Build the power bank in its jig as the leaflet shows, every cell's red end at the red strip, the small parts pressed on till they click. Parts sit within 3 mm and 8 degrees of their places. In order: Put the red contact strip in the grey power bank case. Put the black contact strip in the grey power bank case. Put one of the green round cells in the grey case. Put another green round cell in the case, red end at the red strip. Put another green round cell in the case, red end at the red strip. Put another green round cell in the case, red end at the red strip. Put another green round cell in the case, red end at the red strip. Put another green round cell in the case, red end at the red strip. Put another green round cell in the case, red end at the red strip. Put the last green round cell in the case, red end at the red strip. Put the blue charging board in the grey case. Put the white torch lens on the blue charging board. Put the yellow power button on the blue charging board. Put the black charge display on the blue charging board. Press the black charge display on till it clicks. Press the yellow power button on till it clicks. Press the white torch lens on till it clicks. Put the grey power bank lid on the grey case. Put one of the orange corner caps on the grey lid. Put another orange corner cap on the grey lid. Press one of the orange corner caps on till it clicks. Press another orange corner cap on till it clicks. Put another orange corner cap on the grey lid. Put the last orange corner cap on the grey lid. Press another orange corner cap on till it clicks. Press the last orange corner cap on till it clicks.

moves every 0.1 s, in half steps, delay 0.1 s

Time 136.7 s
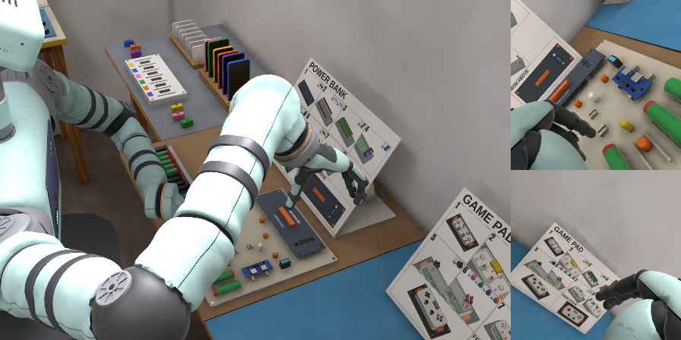C540 R523641407500600500597500524081t513490603i518589604m503589605e471613334 L474754487500600501410500456051t512504604i513417605m505463562e417701542

L498520501
hold
hold
hold
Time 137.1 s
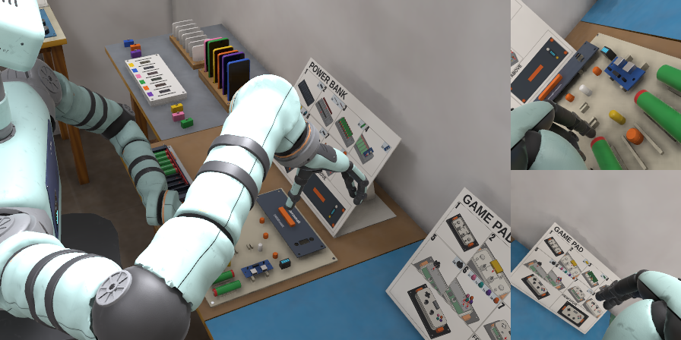C540 R523641407500600500597500524081t513490603i518589604m503589605e471613334 L474758487500600501410500457051t512504604i513417605m505463562e416702541

L497498499t501495500i500505500
hold
L498498501i500504500
Lt500496500i500504500
Lt500495500i500504500
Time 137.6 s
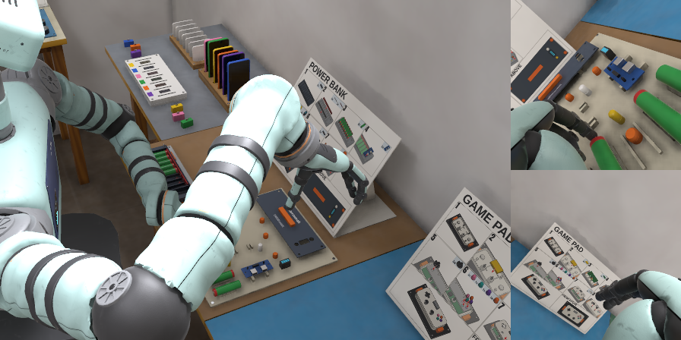C540 R523641407500600500597500524081t513490603i518589604m503589605e471613334 L474758487500600501410500457044t513499605i513422606m505463562e416702541

Lt499500500i500501500
Lt500495500i500504500
Lt500490501i500510501m500500498
Lt501485500i501514500m500500497
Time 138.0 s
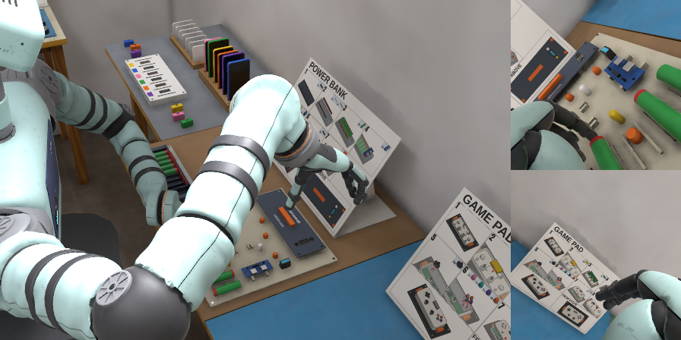C540 R523641407500600500597500524081t513490603i518589604m503589605e471613334 L474758487500600501410500457042t513498604i513424605m505463562e416702541

hold
Li501514500m500500497
L497484499t500486500
L497458499m500500497e507490508
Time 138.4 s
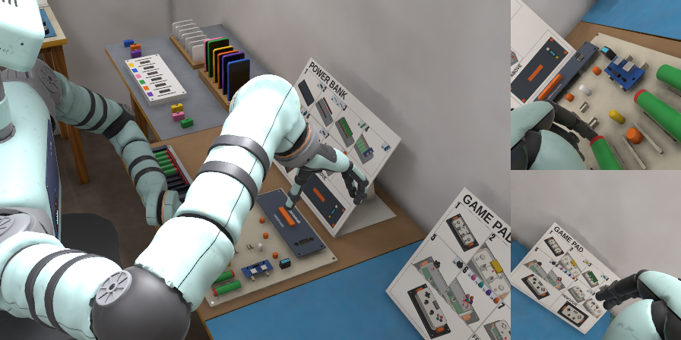C540 R523641407500600500597500524081t513490603i518589604m503589605e471613334 L474758487500600501410500457040t513497605i513425606m505463558e416702541

L488444520e497474527
L475446558e471456555
L462462588t501486500m500500498e447436573
L452482602e433424576
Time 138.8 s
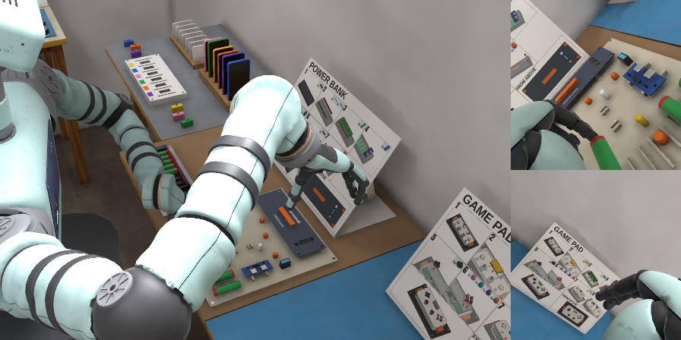C540 R523641407500600501597500524081t513490603i518589604m503589605e471613334 L471747495500600500410500457040t513497605i513425606m505463556e410693552

L449494611e426414569
L449498611m500499498e425408558
L451496610e427404545
L449498611e432402534
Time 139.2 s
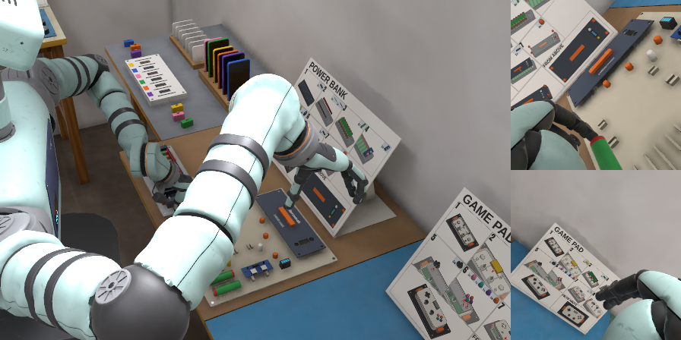C540 R523641407500600500597500524081t513490603i518589604m503589605e471612334 L460746519500600500410500457041t513497605i513425606m505463554e393673565

L448498612
L448498609
L451500605
L453504597
